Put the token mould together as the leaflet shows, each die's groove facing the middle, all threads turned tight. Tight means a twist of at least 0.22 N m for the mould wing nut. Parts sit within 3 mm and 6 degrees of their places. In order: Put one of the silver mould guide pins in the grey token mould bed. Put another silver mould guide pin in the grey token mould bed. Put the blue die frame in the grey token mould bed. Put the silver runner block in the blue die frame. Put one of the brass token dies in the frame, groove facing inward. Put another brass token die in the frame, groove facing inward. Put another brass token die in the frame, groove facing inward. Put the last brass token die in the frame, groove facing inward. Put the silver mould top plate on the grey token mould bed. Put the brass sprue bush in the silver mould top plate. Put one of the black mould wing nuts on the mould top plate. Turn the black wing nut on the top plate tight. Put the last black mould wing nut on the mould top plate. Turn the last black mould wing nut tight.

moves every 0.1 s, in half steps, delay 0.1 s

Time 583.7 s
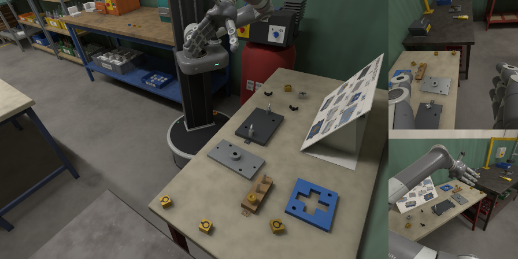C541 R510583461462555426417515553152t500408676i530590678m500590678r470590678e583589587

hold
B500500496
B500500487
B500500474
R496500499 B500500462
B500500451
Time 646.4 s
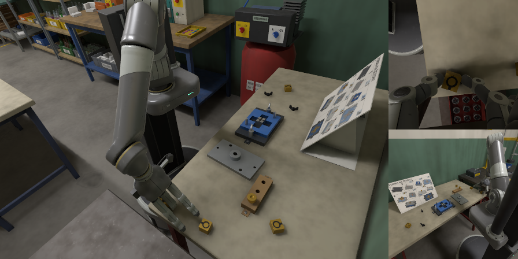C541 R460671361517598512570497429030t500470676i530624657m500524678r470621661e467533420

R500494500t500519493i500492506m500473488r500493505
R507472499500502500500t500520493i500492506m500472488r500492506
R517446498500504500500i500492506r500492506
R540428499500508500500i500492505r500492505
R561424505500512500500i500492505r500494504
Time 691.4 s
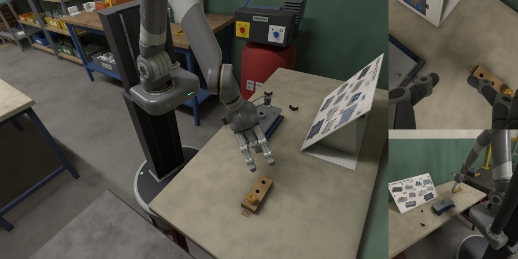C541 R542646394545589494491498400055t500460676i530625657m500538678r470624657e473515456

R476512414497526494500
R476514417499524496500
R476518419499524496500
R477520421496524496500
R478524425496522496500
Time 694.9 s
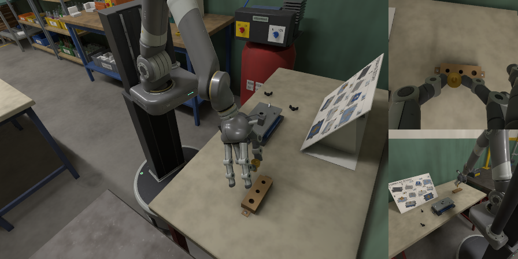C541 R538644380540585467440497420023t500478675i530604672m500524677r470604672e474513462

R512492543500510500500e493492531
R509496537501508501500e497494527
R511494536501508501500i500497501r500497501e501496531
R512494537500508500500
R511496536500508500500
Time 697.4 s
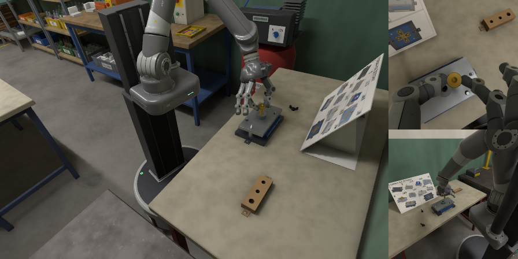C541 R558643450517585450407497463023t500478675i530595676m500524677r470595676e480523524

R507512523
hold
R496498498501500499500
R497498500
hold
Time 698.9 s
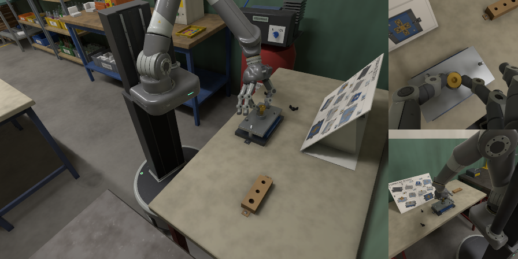C541 R560649454515585450406497466023t500478675i530595676m500524677r470595676e484526527

hold
Re499492484
Re499486472
Re499484469
Re500486470
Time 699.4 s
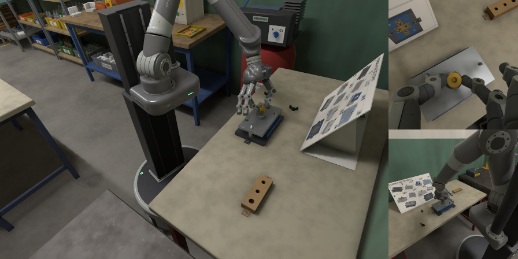C541 R560649454515585450406497466023t500478675i530595676m500524677r470595676e484523522

R500500500t500510497m500482494e501488475
R500502500t500502499m500497499e502496487
R500502500t500499500m500501500e503500497
Rt500498500m500502500
R500496500t500497500m500503500
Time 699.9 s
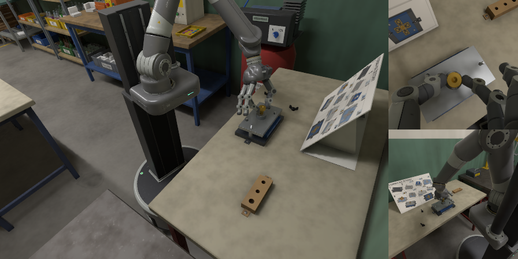C541 R560649454515585450406497466027t500476676i530595676m500526678r470595676e484522519

R497484500t500495500i500502499m500503500r500502499
R494472500t500495500i500515492m500502500r500515492
R494470500t500496500i500517491m500501500r500517491
R496476498t500497500i500516490r500516490
R499488499i500515489r500515489
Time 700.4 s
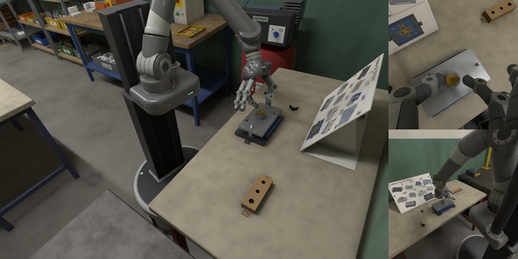C541 R559643454515586450406497466035t500470676i530611667m500528678r470611667e479519516

R500496500i500513490r500513490
hold
hold
R497502500t500505500i500502498m500496500r500502498
R497504500
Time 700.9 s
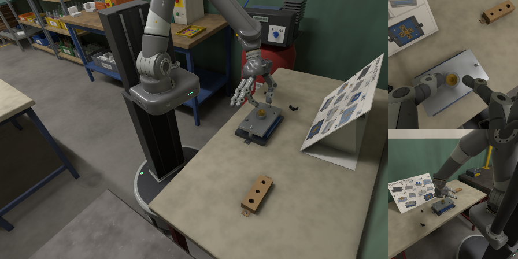C541 R559643454515585450406497466035t500470676i530624658m500528678r470624658e479519516

R499504501m500496500
Rt500504500m500496500
Rt500504500m500496500
Rt500504500m500496500
Rt500504500m500496500
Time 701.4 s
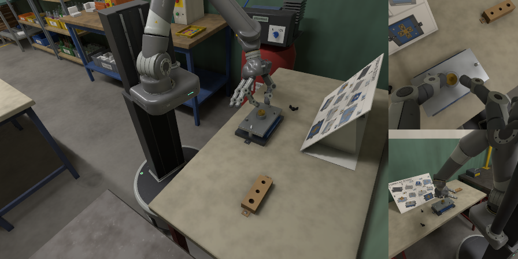C541 R559643455515585450406497466022t500477676i530624657m500521678r470625657e479519516

Rt500504500m500496500
Rt500504500m500496500
Rt500504500m500496500
R500508500t500504500m500496500
R499516499t500504500m500496500
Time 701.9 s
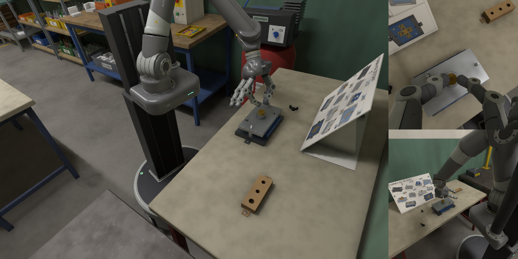C541 R559644455515585450406497466010t500482676i530624657m500516678r470625657e480519517

R499518499t500504500m500496500
R500518500t500504500m500496500
R500518500t500504500m500496500
R500518500t500504500m500495500
R500518500t500504500
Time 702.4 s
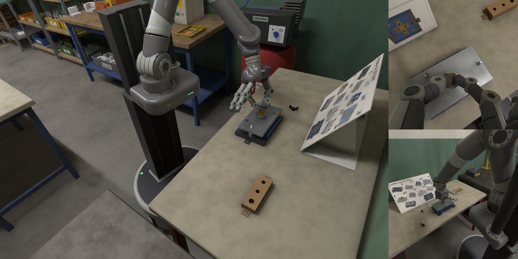C541 R559650454515585450406497466000t500488676i530624657m500509678r470625657e483522519

R500520500t500503499i500500501m500495498r500499501
R500520500t500515493i500496504m500476487r500496504
R496528498t500527485i500493506m500457471r500493506
R493534498t500534477i500493506m500447456r500493506
R493540498t500534478i500492506m500447457r500492506
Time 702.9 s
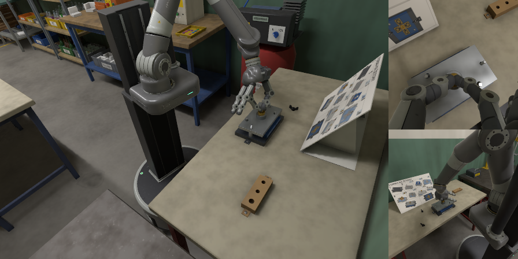C541 R560651455517585450406499466000t500493673i530619662m500508677r470619662e485523521

Rt500533479i500492506r500492506
R492540497i500492506r500492506
Ri500492505r500492505
Rt500495504i500513490m500499502r500513490
R492536497t500489504i500514490m500508502r500514490
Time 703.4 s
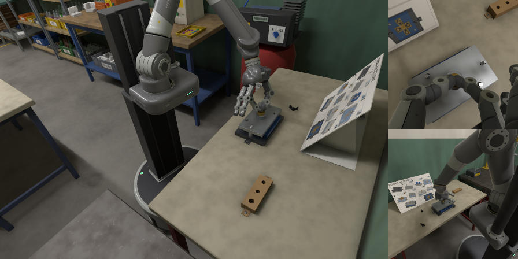C541 R560651455517585450406499466000t500493672i530611667m500508676r470611668e485523521

R492518497t500481504i500513489m500516502r500513489
R494496500t500469504m500526502
R501474510503502506500t500459503i500503497m500534501r500503497e481482476
R510458523506506503500m500522500
R524472554514514504500t500489500m500508500
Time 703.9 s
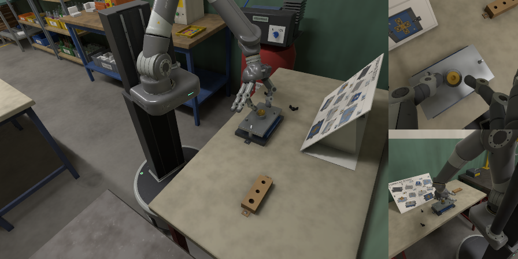C541 R560646457514586452405497468060t500457676i530621660m500540678r470621660e481520517

R535500587522522507500t500501500m500499500
R544514600527526506500t500505500i500504496m500497500r500505496
R543516601527526503500t500504500
R539516600528526501500r500502498
R541520600528524501500
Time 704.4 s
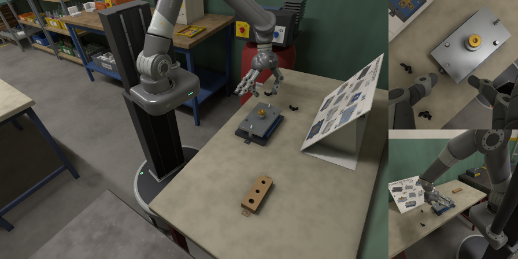C541 R570648484501596471400499490058t500458676i530622659m500539678r470625656e490525518

R540524596527524500500
R538528590526522499500
R532534584524520497500
R531540577523520496500
R526542565519516497500
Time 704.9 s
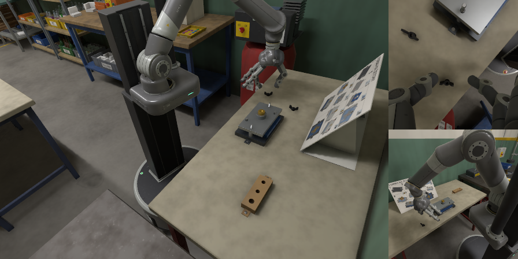C541 R580657508498600493401499511057t500459676i530622659m500539678r470625657e500532521

R520538549516512497500
R511522528510508496500
hold
R500500500
hold
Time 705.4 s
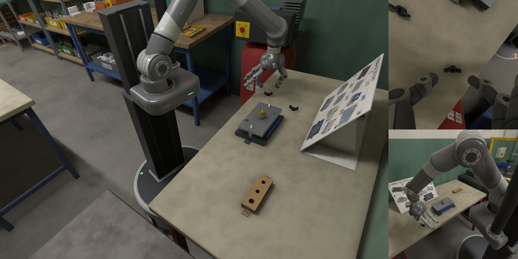C541 R583662515500600500402500518057t500459676i530622659m500539678r470625657e503535522

hold
hold
R497502500
hold
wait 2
R499516499
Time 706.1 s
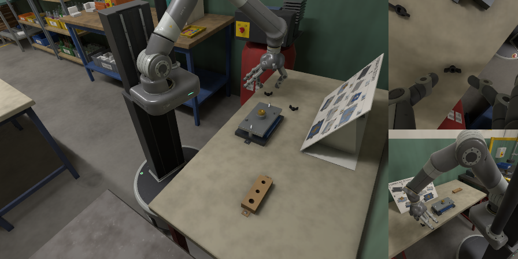C541 R583662515500600500402500518057t500459676i530622659m500539678r470625657e503535522

R499534499500498500500e513518515
R500538500e513524523
R501530501
R501522499
R500518497
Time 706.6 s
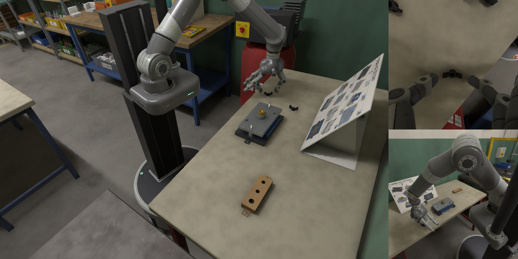C541 R583670515500600500401500517057t500459676i530622659m500539678r470625657e506540526

R499510499
hold
hold
hold
R500502500t500504500i500503497m500496500
Rt500512500m500488500
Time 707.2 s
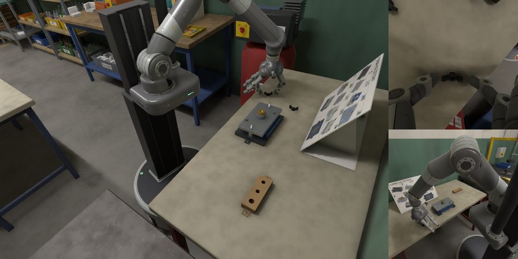C541 R583672515500600500401500517057t500459676i530622659m500539678r470625657e507540526

R500502500t500501500m500499500
Rt500505499i500502498m500493499r500497502
Rt500504500i500503497m500497500r500499500
Rr500501499
Rt500504500m500497500
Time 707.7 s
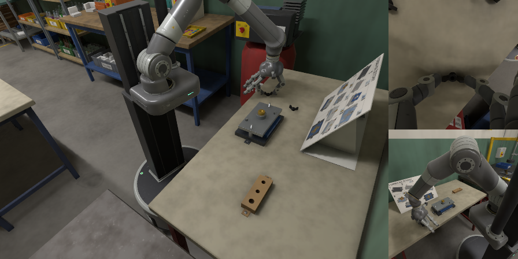C541 R583672515500600500401500517040t500467676i530620661m500530678r470624657e507540526

Rm500495499r500500501
Rt500508498i500500499m500486496r500495504
R500496500t500513496i500496503m500478493r500493506
R499472499t500514496i500494505r500493506
R497442494t500515495i500495504m500478493r500492506
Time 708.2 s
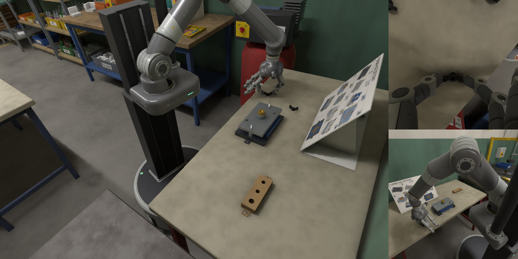C541 R583671515500600500401500517037t500468676i530615665m500528677r470620661e506539526

R494414487500496500500i500496503r500492506
R490402480500492500500t500515496r500492506
R481412455499486501500i500497502r500492505
R467430430499480501500r500492505
R459454410500474500500r500492505
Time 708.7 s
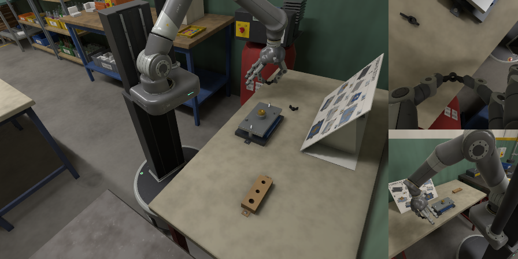C541 R578647505500600500400500506036t500469675i530608670m500528678r470606671e494526516

R456472403501472501500i500499500r500492504
R454484401500470503500
R454492401499470501500i500497502
R454498401499472501500i500494503r500496502
R454502401499472501500
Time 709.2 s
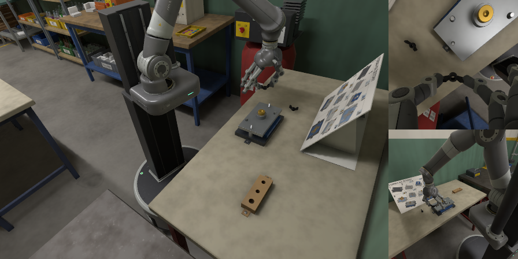C541 R566643478500600500402500478036t500469675i530605672m500528678r470598675e487518500

R456504403499472501500
R457506407499472501500i500496502
R459508410500474500500i500495502r500499500
R461512412500474500500
R462516416499474501500
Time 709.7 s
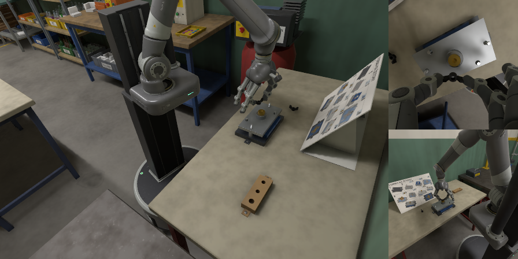C541 R555644455500600500410500455036t500469675i530597675m500528678r470595676e485515489

R463518420497476500500i500498501
R468522432499480501500
R475520445500484500500
R486512470
R493504490
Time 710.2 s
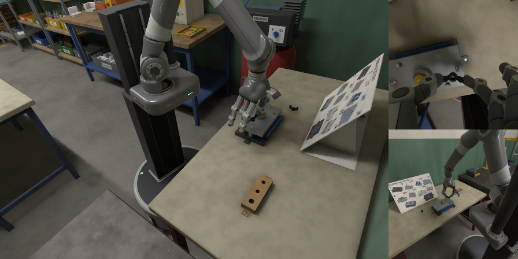C541 R546650436500600500421500439036t500469675i530595676m500528678r470594676e488516483

hold
R500500500499500501500
hold
hold
hold
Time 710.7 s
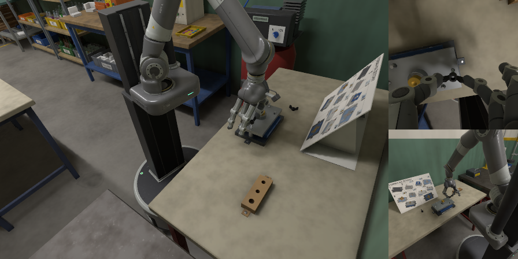C541 R546650436500600500421499439036t500469675i530595676m500528678r470594676e488516483

hold
R501498501
R503498500
hold
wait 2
R499506501
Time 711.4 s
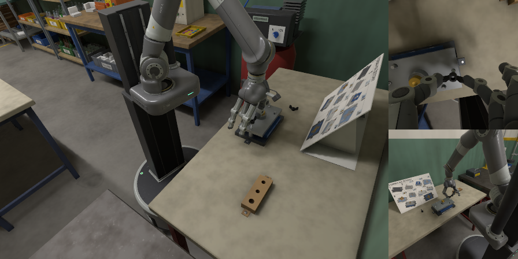C541 R547650436500600500421499439036t500469675i530595676m500528678r470594676e488516483

R497512500
R499512499
R500512500
R499514501
R499514501
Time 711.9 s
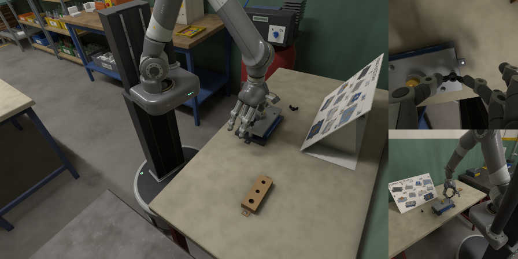C541 R546653436500600500421499439036t500469675i530595676m500528678r470594676e490517483

R500516500
R500516500501504499500
R500510500501526499500
R500502500500552500500
R500502500500576500500
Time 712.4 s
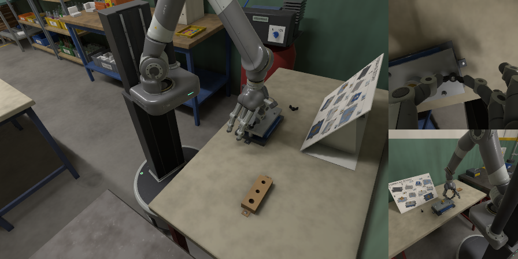C541 R546656436500600500410500456036t500469676i530595676m500528678r470594676e493519484

R500502500500592500500e519512534
R499502501500594500500
R500502500500584500500
R500502500500550500500
R500502500500518500500
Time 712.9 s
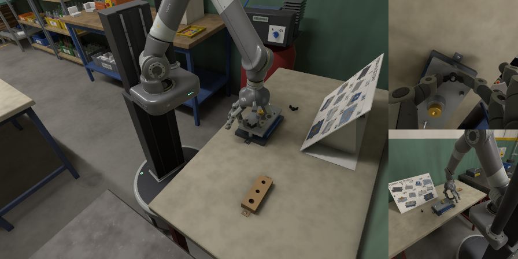C541 R546656436500600500404500528036t500469676i530595676m500528678r470594676e497521491

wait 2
R500500500t500511497m500483495
R500498500t500504499m500494499
R500496500t500499500m500501500
R500498500500492500500t500498500m500502500
R498500504499460499500t500497500m500503500
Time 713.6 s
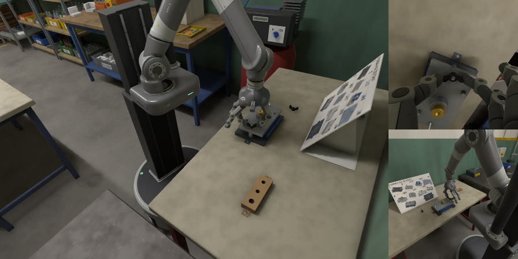C541 R546656436500600500404500529040t500467676i530595676m500530678r470594676e497521491

R497502506499426499500t500496500m500503500
R494500503500412500500t500493500i500515492m500506500r500514493
R493498498500412500500t500495500i500519489r500520489
R489498491500420500500i500523486m500504500r500522486
R488498481500432500500i500516489r500516489
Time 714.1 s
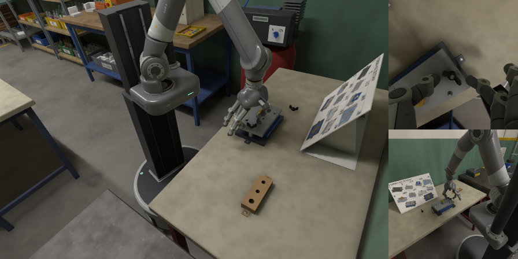C541 R545656436500600500409500460052t500461676i530609668m500536678r470610669e492518484

R499500463500458500500i500511492r500511491
R507500448500484500500i500505495r500506495
R490500447500494500500r500503497
R466500456500496500500i500504496r500502498
R449500479500496500500i500503497
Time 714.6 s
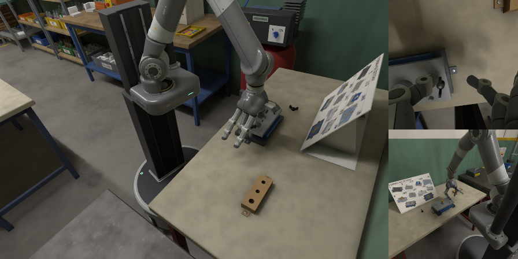C541 R543656425500600500424500435055t500459676i530620662m500537678r470623658e492519477

R444500507500494500500i500503497
R459500535500494500500t500503500i500503497
R479500551500494500500i500503497
R510502553500494500500t500501500i500506494
R537502544499494501500
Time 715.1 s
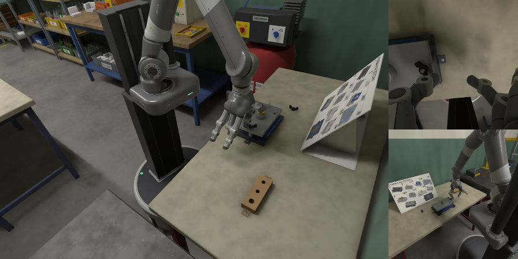C541 R534656432501600500428501431052t500463676i530618663m500537678r470624657e484515479

R554502521500494503500
R558500496501492501500t500497500
R547500466501494499500
R527500446500494497500t500497500
R496500442500494500500t500498500
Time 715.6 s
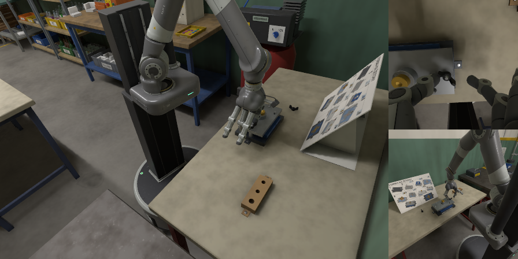C541 R546656429500600500432500426055t500460676i530619662m500537678r470624657e493519478

R470500449500496500500
R452500473499496499500
R443500500499494499500t500502500
R453500529500492500500t500503500
R473500548500494500500t500503500
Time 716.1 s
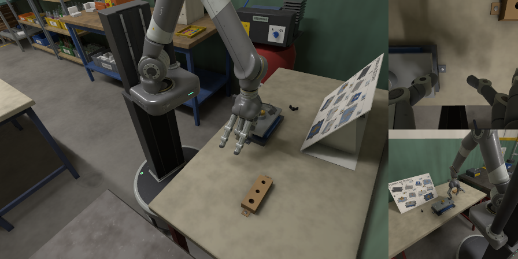C541 R536656423501600500436500423056t500459676i530619662m500537678r470624657e487516476

R503500554500494500500
R529500550501492501500
R550502528500492503500
R561502502499494501500
R552500474500494500500t500498500
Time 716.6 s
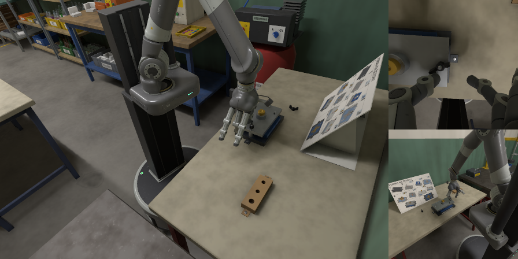C541 R541656434500600499441500419052t500462676i530619662m500537678r470624657e490517479

R534500451501494499500t500497500
R502500442501494499500
R476500446500494500500
R455500468499496499500t500501500
R444500491499496499500t500503500
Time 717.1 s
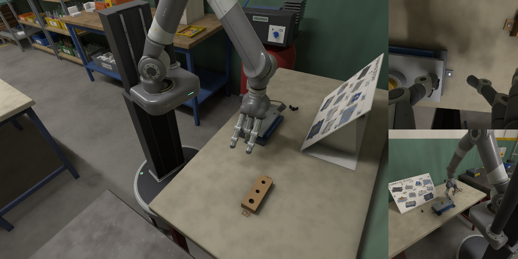C541 R544656422500600500446500416057t500457676i530619662m500537678r470624657e492519474

R449500521500494500500
R467500544500494500500t500503500
R496500555500492500500t500502500
R521500554501492501500
R546502534500494503500t500499500
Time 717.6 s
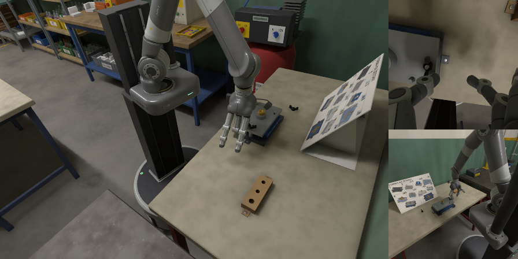C541 R536656430501600500451500413051t500463676i530619662m500537678r470624657e486515477

R560502510500494500500t500497500e540518512
R555502480500494500500e543520499
R538500455500494500500t500497501e536520483
R510500442501494499500
R483500442500494497500
